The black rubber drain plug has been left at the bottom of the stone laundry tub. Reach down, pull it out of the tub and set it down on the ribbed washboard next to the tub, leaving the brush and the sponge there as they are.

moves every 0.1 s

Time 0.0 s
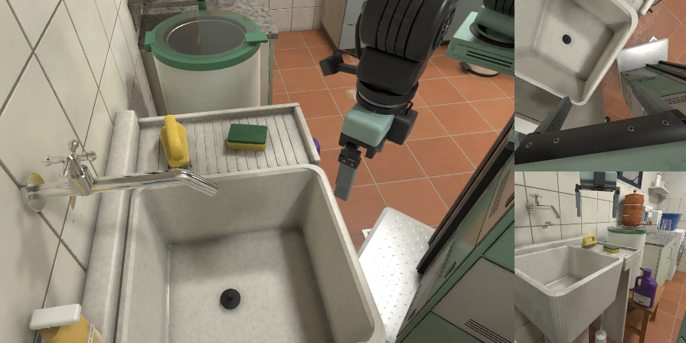C548 R538597341500600502559499580110e586507403

R501499500
R501501500
R501506500e500507500
R500513500e500514500
R500520500e500520500
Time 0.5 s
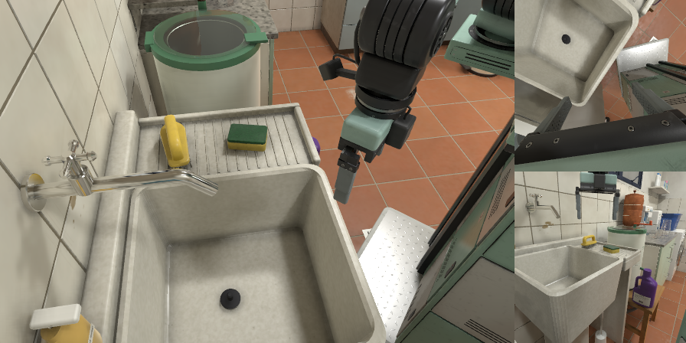C548 R538600341500600502559498580110e586510403

R501525500e499523499
R501528500e499524499
R501524500e499523499
R501521500e500521500
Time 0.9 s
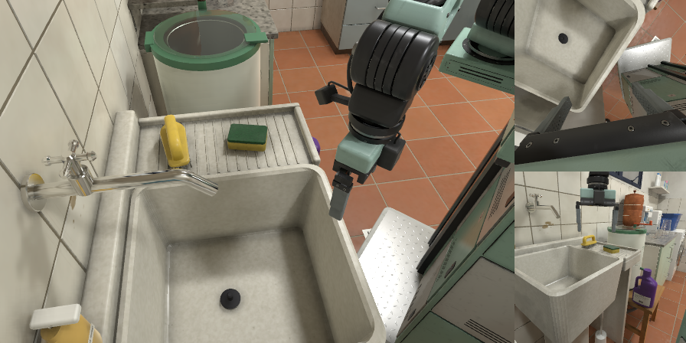C548 R538610341500600502559498580110e585519403

R501519500e500521500
R500520500e500521500
R500521500e500521500
R501522500e500522500
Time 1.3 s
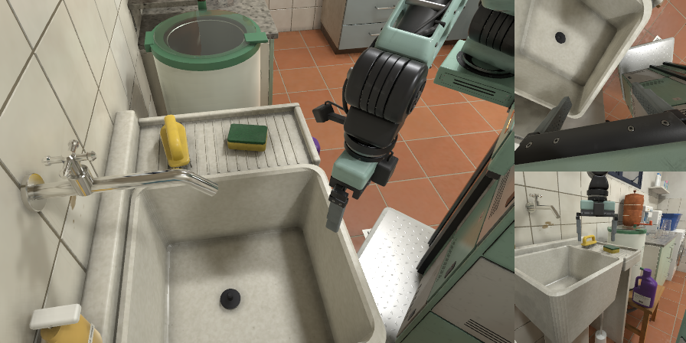C548 R538618341500600502559499580110e586528403

R501521500e500522500
R501521500e500522500
R500520500e500522500
R501521500e500522500
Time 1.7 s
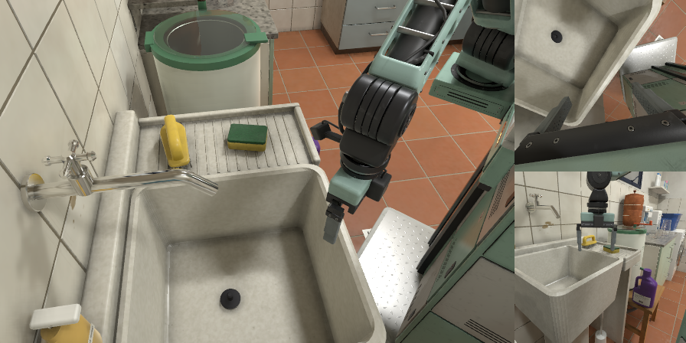C548 R538628341500600502559498580110e586537403

R501520500e500522500
R501516500e501520501
R500510500e501515501
hold
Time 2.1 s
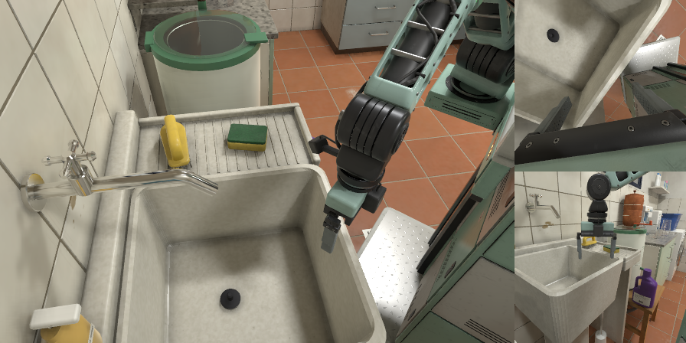C548 R538635341500600502559498580110e586545403

hold
hold
hold
hold
R499500501500498501494
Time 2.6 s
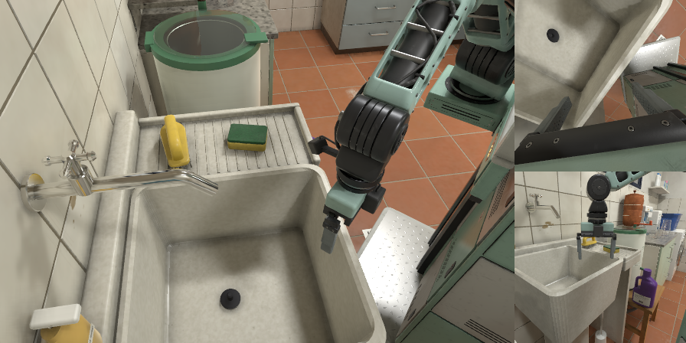C548 R538635341500600502559499580110e586545403

R498500502501496501487
R496500503501493502500
R494500504501490502481
R492500505502487503500
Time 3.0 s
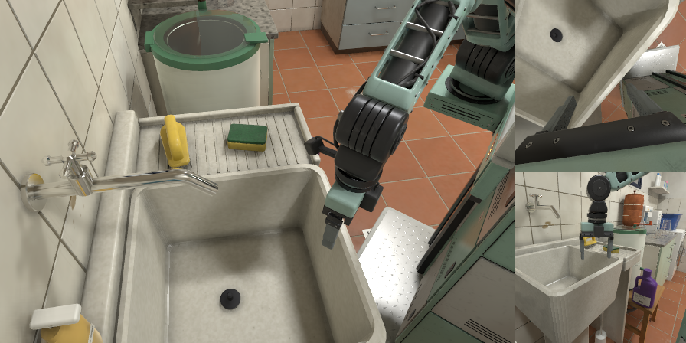C548 R536635342497600503552499586091e586545404

R490501505502485503494
R489501505502484504500
R488500505501484504494
R488500504501484505500
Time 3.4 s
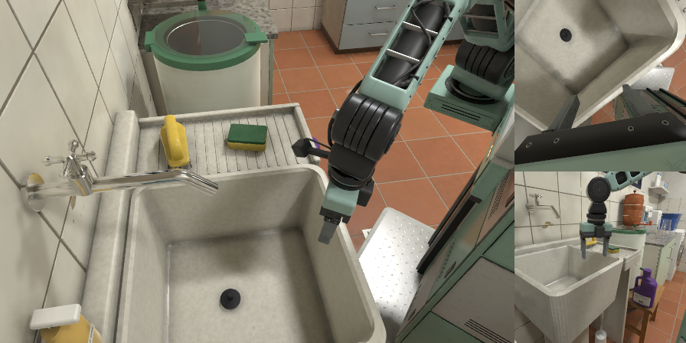C548 R532635344492600504532499595079e584545405

R487501504501484505493
R487502503501484505500
R485502503501483505494
R485502503501483505500
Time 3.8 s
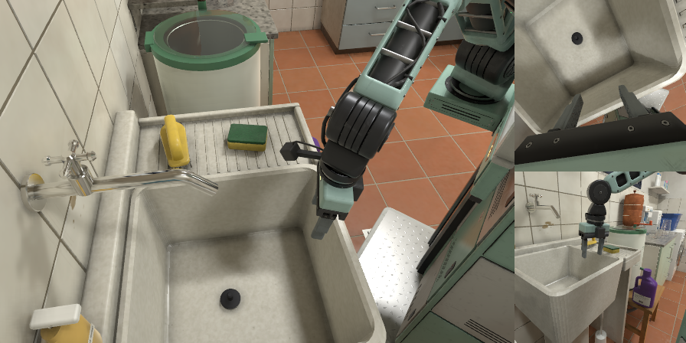C548 R526636346484599503510499600066e583546406

R484503503500484505494
R484503501500485505500
R483503500500484505494
R482503499499484505500
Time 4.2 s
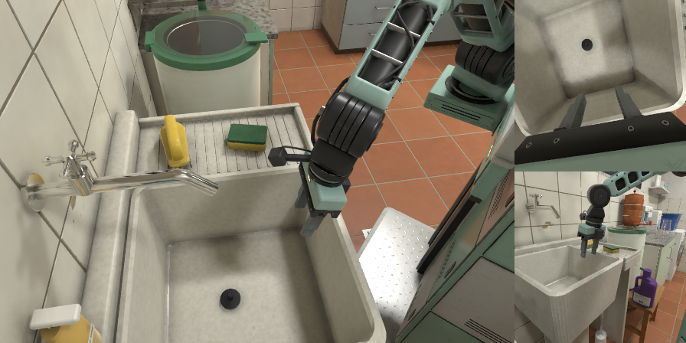C548 R520637346477597499487498599054e580547408

R482503500499484505494
R483504500498484506500
R482505499498484506497
R481507499498484505500
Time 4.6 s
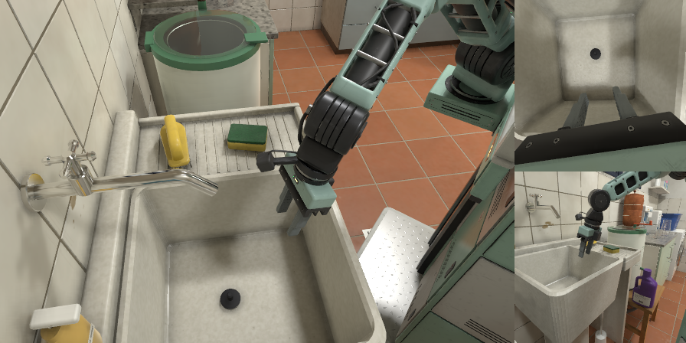C548 R512639346471595491465499594045e577548411

R481507498498485505500
R481511497497485506500
R481517496496484506500
R480525496496485505500
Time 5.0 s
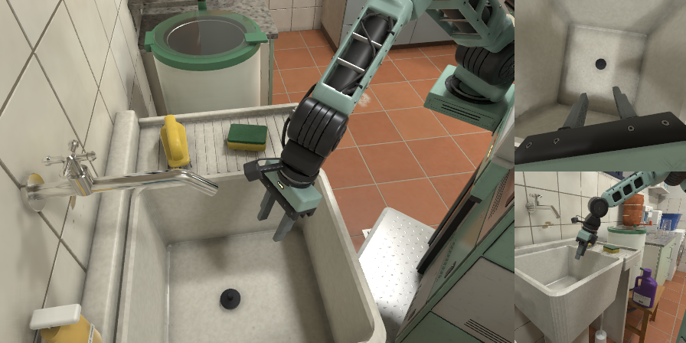C548 R504644345467593481446499584045e571553414

R480532495496486505500
R481535493497489504500
R482535492497492503500
R483536491498495502500
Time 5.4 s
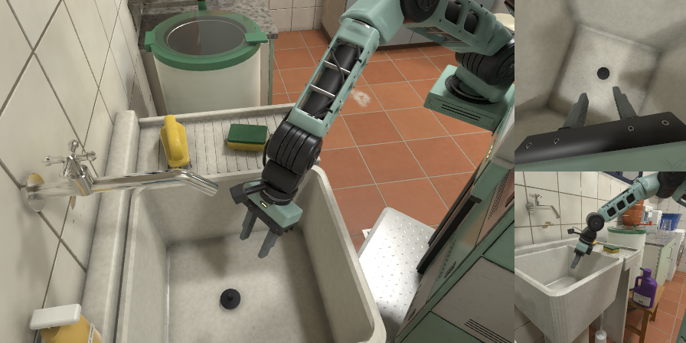C548 R497656344467590472434499575045e563564415

R484537491
R485537489
R486536489
R489532490
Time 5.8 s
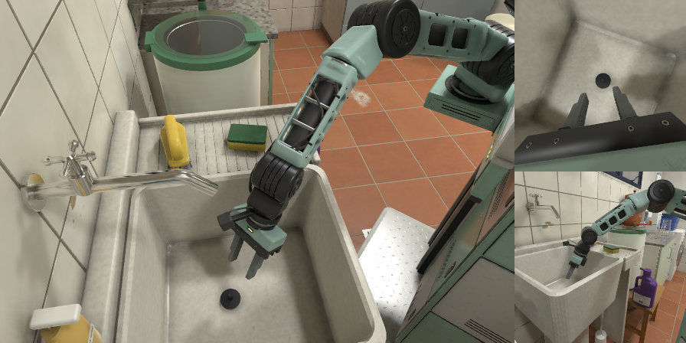C548 R490673339467589470432499573045e557580411

R491527492
R494519493
R496513495
R499507497
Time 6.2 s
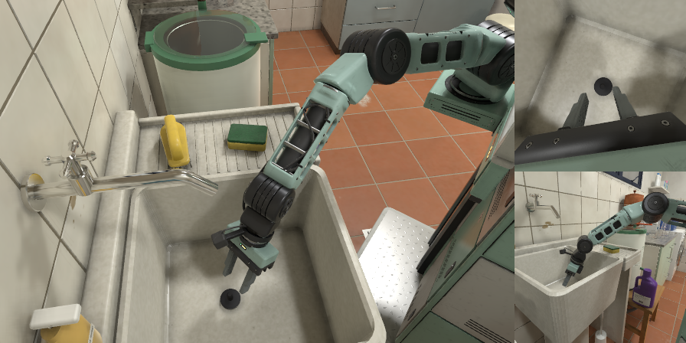C548 R487682336467589470432499573045e556590407

hold
hold
hold
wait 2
R501498499
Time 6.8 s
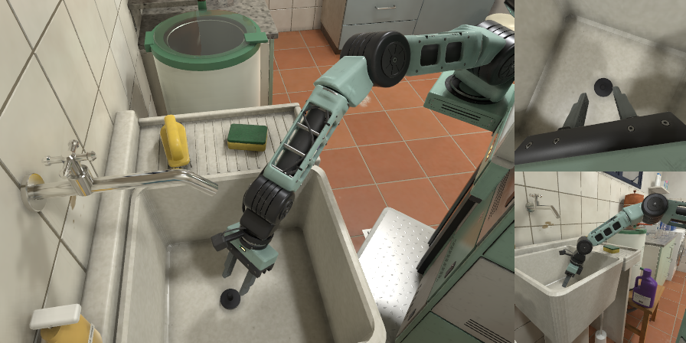C548 R487683336466589470432499573045e556591407

hold
hold
hold
R500501500
R499504500500501500497
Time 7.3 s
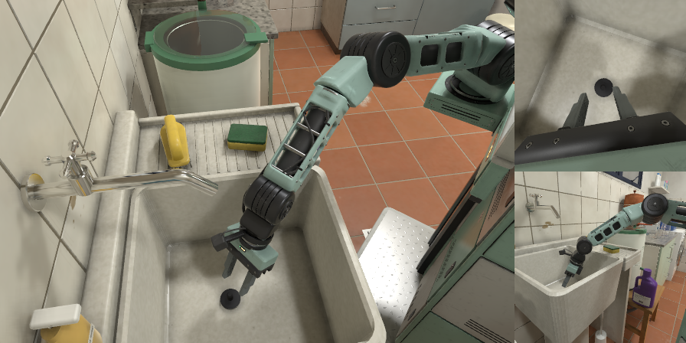C548 R487683336466589470432499573045e556591407

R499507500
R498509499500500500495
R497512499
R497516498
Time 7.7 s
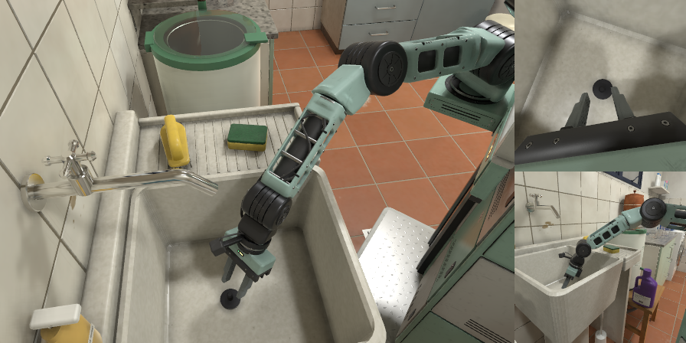C548 R485688336467589470432499573040e556595406

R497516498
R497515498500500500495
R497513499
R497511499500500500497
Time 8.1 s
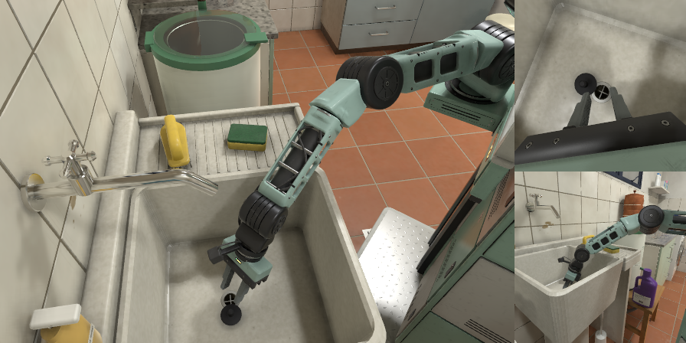C548 R484694335467589470432499573032e555602404

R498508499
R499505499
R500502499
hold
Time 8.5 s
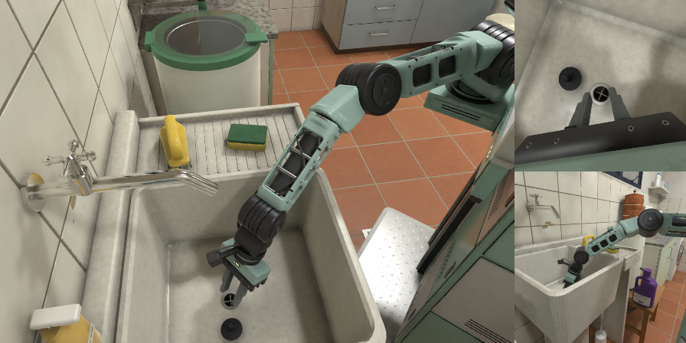C548 R483696335467589470432499573032e555605404

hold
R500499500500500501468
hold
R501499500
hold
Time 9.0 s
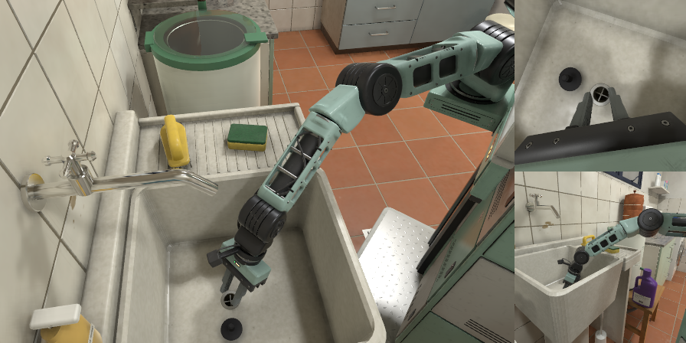C548 R483696334466589470432499573014e555605404

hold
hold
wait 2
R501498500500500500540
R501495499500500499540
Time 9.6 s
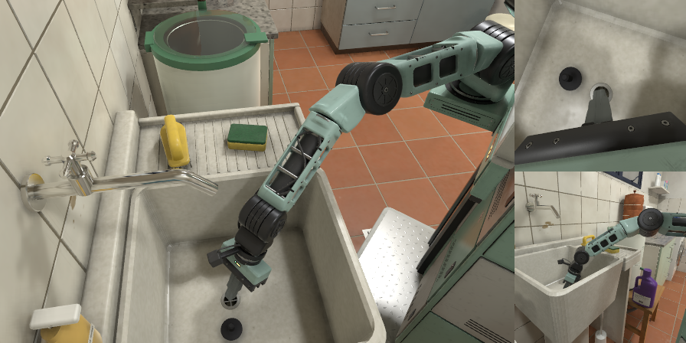C548 R483696334466589470432499573000e555605404

R502491498500500500540
R502489497499499501540
R504486495499499501523
R503485493498499501500
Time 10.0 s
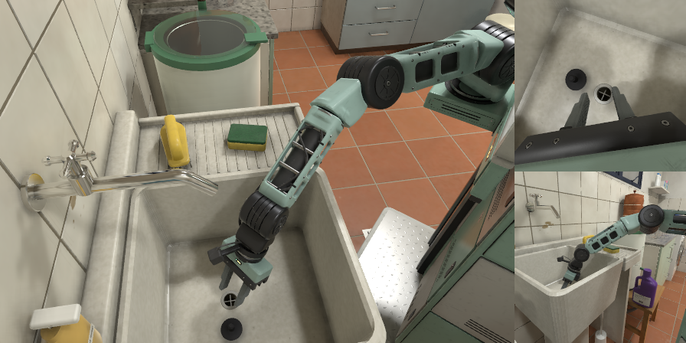C548 R484691333466589469431499573041e556601404

R505488488498498502500
R505493485498498503500
R506497482498498503500
R505498483497498502500
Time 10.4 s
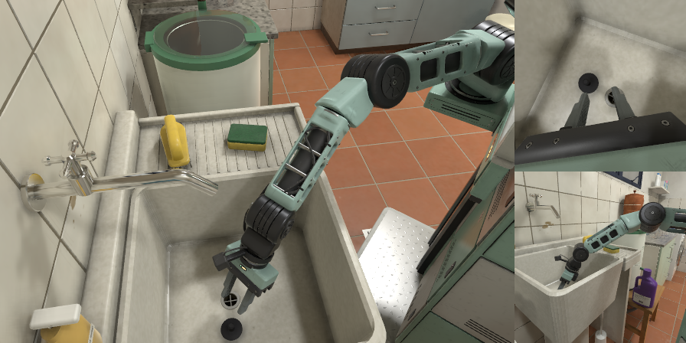C548 R486689327464586465429499571041e557599402

R504499483497497502500
R503499482498497502500
R501501483499498502500
R498503486499499501500
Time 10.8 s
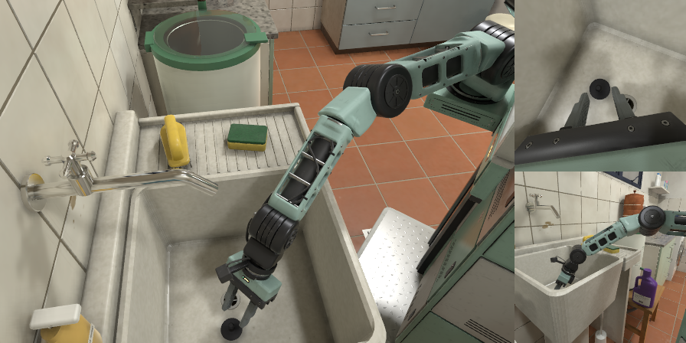C548 R487689320463585462427499568041e558603399

R496509491
R497512494
R498514496
R498511497
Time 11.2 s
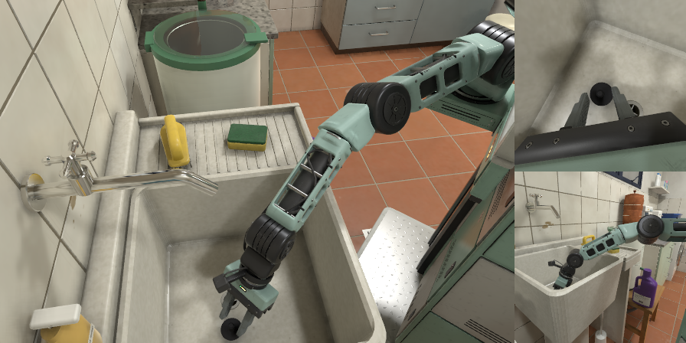C548 R485694318463585461427500568041e560611396

R499509499
R499505500
R500503500
hold
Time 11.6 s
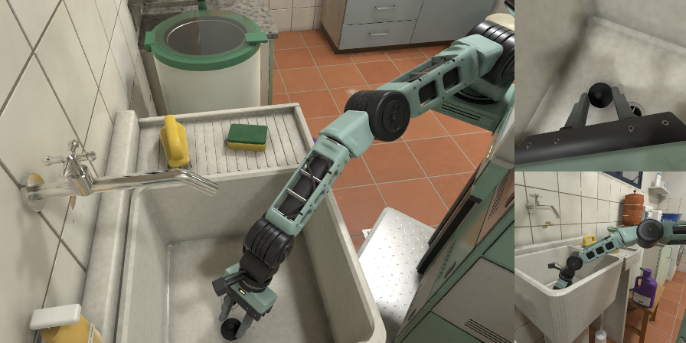C548 R485697318463584461427500568041e560616395

hold
hold
R500500499500500500497
R499500498
R499500498
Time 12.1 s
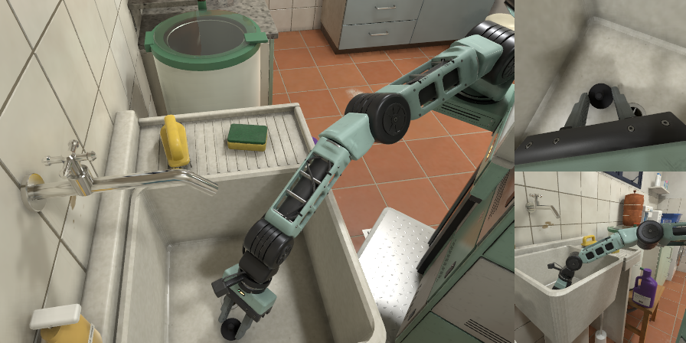C548 R484697317463584461427500568041e561617395

hold
hold
R501499500500500501497
hold
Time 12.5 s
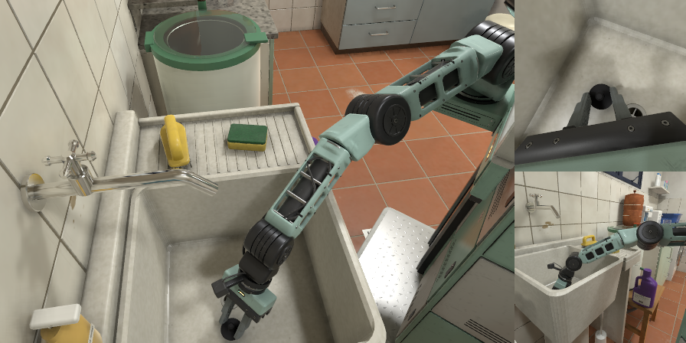C548 R485697317463584461427499568035e561617395

R500499500500500500497
hold
R501500500500500500497
hold
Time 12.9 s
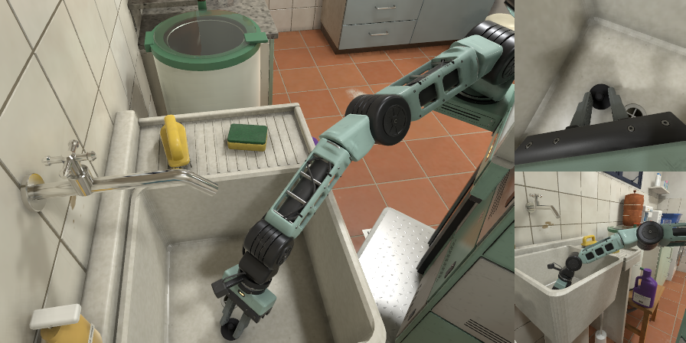C548 R485697317463584461427499568029e561618394

R500499500500500500497
R500499500
R501499500500500500497
hold
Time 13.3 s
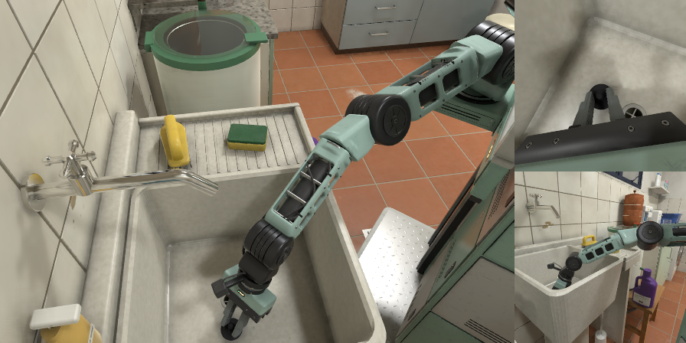C548 R485697317463584461427499568023e561618394

R500499500500500500497
hold
R501499500500500500497
hold
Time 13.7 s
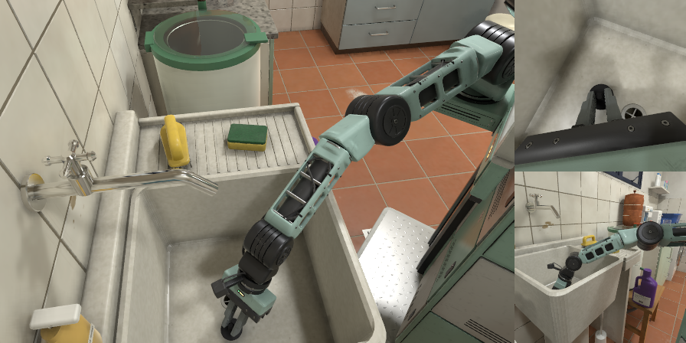C548 R484697317463584461427499568017e561618394

R500499500500500500497
hold
R501500500500500500497
R501499500
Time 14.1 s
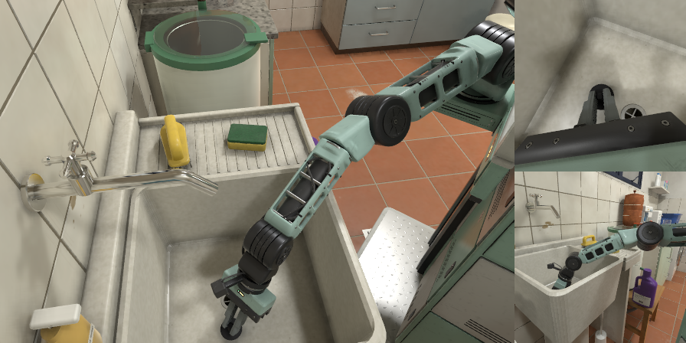C548 R484697317463584461427500568013e561618394

R501499500500500500497
hold
R501499500500500500497
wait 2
R500494500500500501500
R500488500
